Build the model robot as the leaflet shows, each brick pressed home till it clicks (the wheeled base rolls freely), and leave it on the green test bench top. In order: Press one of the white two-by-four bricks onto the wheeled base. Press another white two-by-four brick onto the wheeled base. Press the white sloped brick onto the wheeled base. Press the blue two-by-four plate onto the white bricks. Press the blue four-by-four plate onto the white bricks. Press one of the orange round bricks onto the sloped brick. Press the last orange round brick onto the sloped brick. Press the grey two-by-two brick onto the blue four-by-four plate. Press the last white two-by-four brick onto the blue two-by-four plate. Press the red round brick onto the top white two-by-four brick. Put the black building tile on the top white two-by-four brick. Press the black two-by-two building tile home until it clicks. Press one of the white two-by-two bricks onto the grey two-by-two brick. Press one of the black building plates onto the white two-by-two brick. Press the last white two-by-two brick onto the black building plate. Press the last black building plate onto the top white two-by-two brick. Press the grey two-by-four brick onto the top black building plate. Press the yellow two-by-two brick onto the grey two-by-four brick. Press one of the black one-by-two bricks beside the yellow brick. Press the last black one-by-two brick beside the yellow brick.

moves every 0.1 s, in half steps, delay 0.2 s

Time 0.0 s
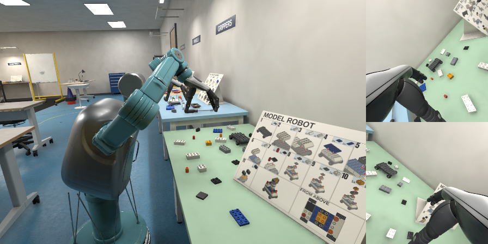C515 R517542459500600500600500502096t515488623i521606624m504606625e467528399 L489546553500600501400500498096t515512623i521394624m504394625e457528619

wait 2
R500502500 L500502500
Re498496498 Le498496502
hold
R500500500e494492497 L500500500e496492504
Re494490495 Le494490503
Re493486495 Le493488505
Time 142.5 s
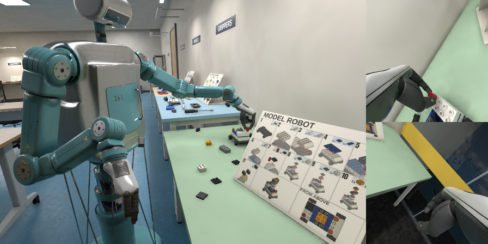C515 R464587362500600500544500410014t515526624i515568625m507544574e387568395 L587586527503600500404503526003t515467624i516443625m506456563e495533560

L500510500
hold
L500508502
hold
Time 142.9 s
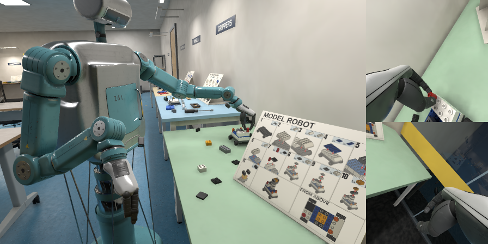C515 R464587362500600500544500410014t515526624i515568625m507544574e387568395 L587587527503600500404503526003t515467624i516443625m506456563e495533559

L500506500
L500508500
hold
L500510500
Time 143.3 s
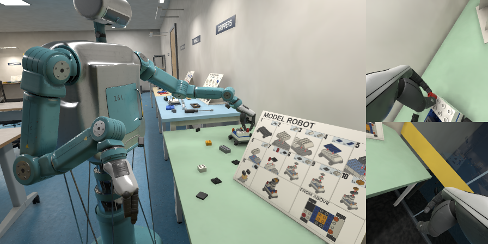C515 R464587362500600500544500410014t515526624i515568625m507544574e387568395 L587588527503600500404503526003t515467624i516443625m506456563e495533559

Lt504484495m500499499
hold
hold
hold
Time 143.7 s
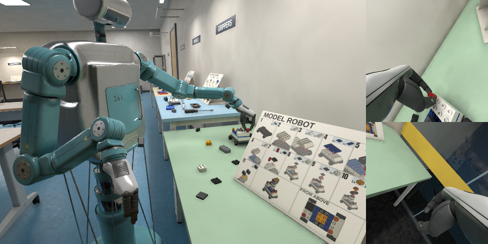C515 R464587362500600500544500410014t515526624i515568625m507544574e387568395 L587588527503600500404503526004t515468624i516443625m506455563e495533559

hold
L500504502t501492498i501508498
L499506502t499500500i500501500
Lt500501500i500499500
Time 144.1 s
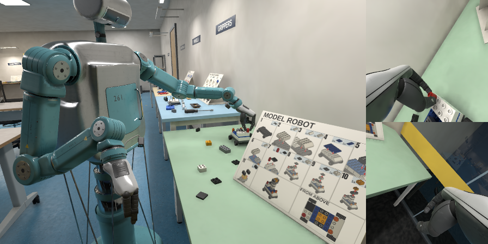C515 R464587362500600500544500410014t515526624i515568625m507544574e387568395 L587588527503600500404503526004t515468624i516443625m506455562e495533559

L500504500t501501500i500498500
Lt501502500
L500498500t500502500i499498500
L500490500t500506500i499492500m500501504
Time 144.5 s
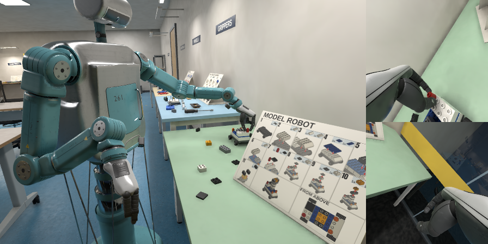C515 R464587362500600500544500410014t515526624i515568625m507544574e387568395 L587588527503600500404503526007t515470624i516441626m506455562e495534559

L500480500t500504500
L500474500t500502500m500501508
L500474500m500500504
L500482500
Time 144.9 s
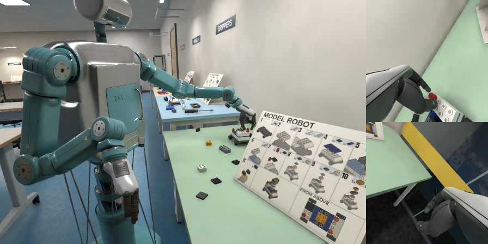C515 R464587362500600500544500410014t515526624i515568625m507544574e387568395 L587585527503600500404503526015t515475624i515434626m507456566e495532560

Lm500500502
hold
Lm500500502
Lm500500502
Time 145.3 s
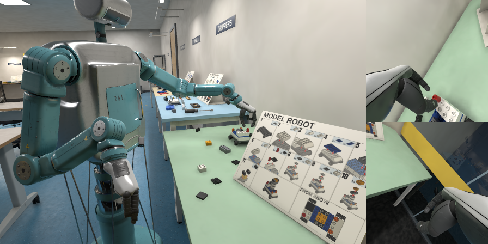C515 R464587362500600500544500410014t515526624i515568625m507544574e387568395 L587582527503600500404503526015t515474624i515432626m507457571e495532561

Lt500504501i500495501
Lt499515502i499482501m500500502
Lt500528501i500471500
Lt500532498i501470497m500500502
Lt500523496i501480496
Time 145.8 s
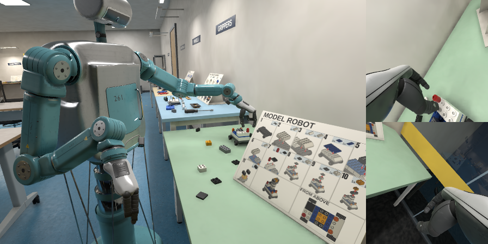C515 R464587362500600500544500410014t515526624i515568625m507544574e387568395 L587582527503600500404503526039t515489627i514414627m507457573e495532561

Lt500512497
hold
hold
hold
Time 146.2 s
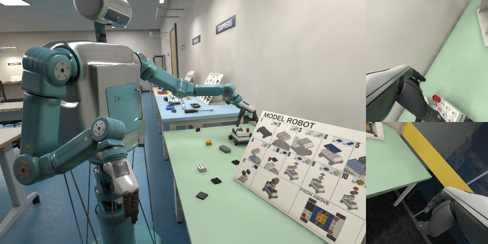C515 R464587362500600500544500410014t515526624i515568625m507544574e387568395 L587582527503600500404503526071t515512623i515396624m507457575e495532561

L487500483500502500500t500497501i500504501
L474500463499504502500t500492501i500509501
L463502441499506502500t500489501i500512500
L452502425497506503500t500488501i500509499
L444502415497508503500t500490498i500509491
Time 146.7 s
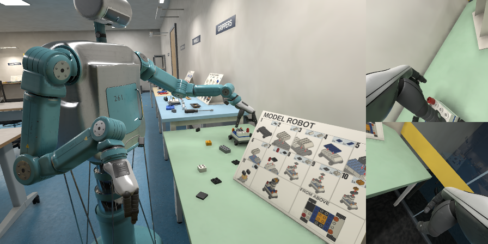C515 R464587362500600500544500410014t515526624i515568625m507544574e387568395 L582582520502600499404502529058t515505624i515406626m507457575e494533561

L441502412497508503500t500489491i500512483
L440502410497508505500t501488484i501511484
L440504408495510505500t501491485i500503493
L442504407495510503500t500496492i500502498
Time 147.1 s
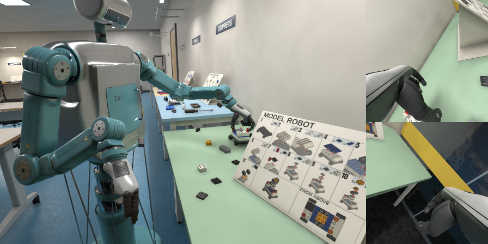C515 R464587362500600500544500410014t515526624i515568625m507544574e387568395 L570583501500600497406501534035t516489616i516422610m507457575e492538559

L440506408497508503500t499500499i500499500
L440506408497508503500t499498501i500502499m500500499
L440508408497510503500t500498498i500500499e502522460
L440508410497510503500t500498499i500501500
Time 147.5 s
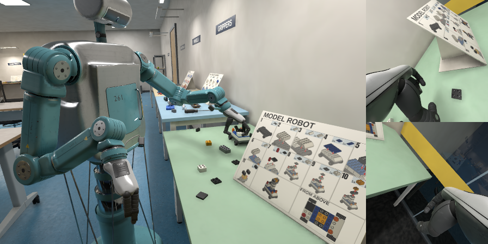C515 R464587362500600500544500410014t515526624i515568625m507544574e387568395 L557584481498600494408500540031t515485609i516423608m507457574e492544552

L440508410497508503500t501494497i501505498m500500497
L440510408495508503500t500501500i500501499m500500501
L442512409495508503500t501497499i501504499m499500500
L440514410497510503500t500502500i499498501m500500502
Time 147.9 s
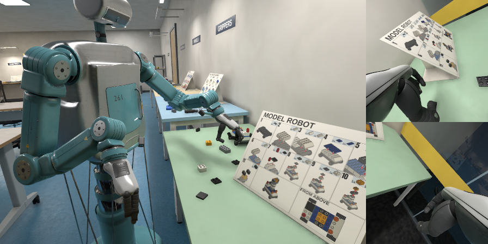C515 R464587362500600500544500410014t515526624i515568625m507544574e387568395 L544586461495600491411500546024t516481607i517426607m507457573e492549541

L440516410497510503500i500498501m500500501
L442518409497508503500
L443522411495508503500i500499500
L441526412495508503500e485516440
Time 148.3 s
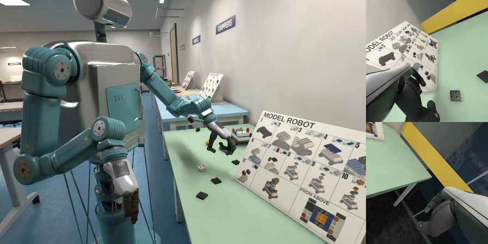C515 R464587362500600500544500410014t515526624i515568625m507544574e387568395 L531589441492599489414499552027t516482607i516424608m506457574e489554527

L441530414494508501500e482512438
L446538417496508501500e477512440
L450546424496508501500
L460552440496508501500
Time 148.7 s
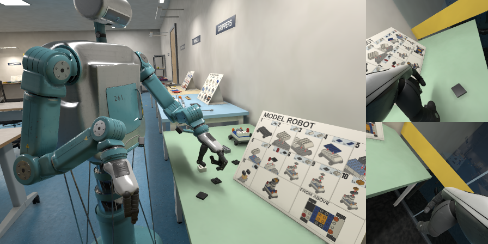C515 R464587362500600500544500410014t515526624i515568625m507544574e387568395 L519596422490599487418499557027t516483607i516424608m506457574e485557513

L471554458496506501500
L484550479496504501500
L494540491
L500522498498502500500
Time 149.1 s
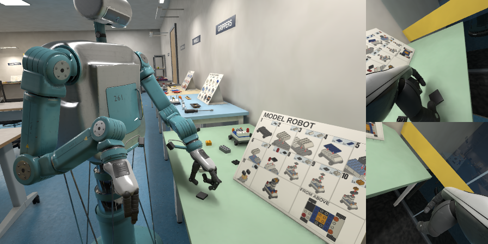C515 R464587362500600500544500410014t515526624i515568625m507544574e387568395 L513607412488598485420500561027t516483607i516424608m506457574e481559506

hold
hold
hold
L500506500
L500512500
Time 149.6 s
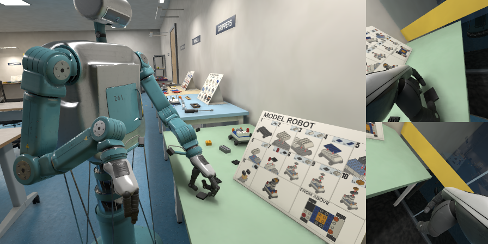C515 R464587362500600500544500410014t515526624i515568625m507544574e387568395 L513609412488598484421500561027t516483607i516424608m506457574e480560506

L500512500
L500510500
hold
hold
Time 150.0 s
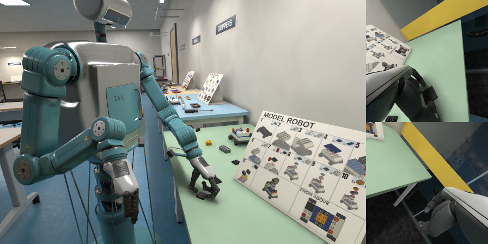C515 R464587362500600500544500410014t515526624i515568625m507544574e387568395 L513612412488598484421500561027t516483607i516424608m506457574e479560505

hold
Lt501494500i501505500
hold
Li500505500
Li500505500
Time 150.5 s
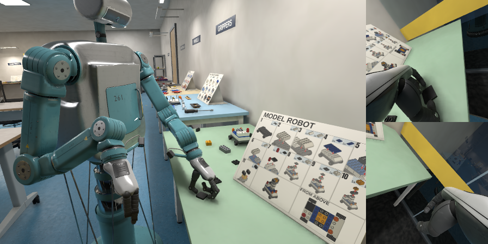C515 R464587362500600500544500410014t515526624i515568625m507544574e387568395 L513612412488598484421500561021t517479607i517428608m506457574e479560505

Li500505500
Lt500501500i501505500
Lt499505499i500505500
Li500505500
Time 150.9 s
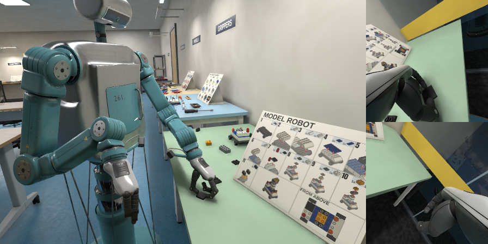C515 R464587362500600500544500410014t515526624i515568625m507544574e387568395 L513612412488598484421500561017t517477607i517434608m506457574e479560505

Li501505500
Lt500502500i501505500
Li501505500
Lt500499500i500501499
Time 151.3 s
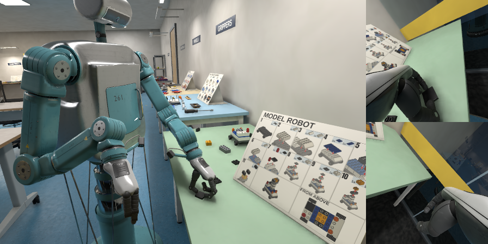C515 R464587362500600500544500410014t515526624i515568625m507544574e387568395 L513612412488598484421500561019t516481606i518439608m506457574e479560505

L500502500t500495500i500502498m500500498
Lt500492499i501505497m500500497
Li501507496m500500497
Lm500500497
